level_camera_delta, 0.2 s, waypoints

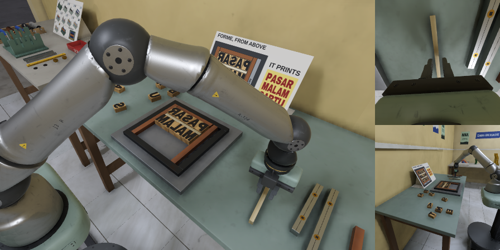R 214 538 333, 0 100 0, 82 0 -58, 24. Base. Camera 587, -1 66 75, 100 1 0

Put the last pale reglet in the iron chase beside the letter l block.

R499514501
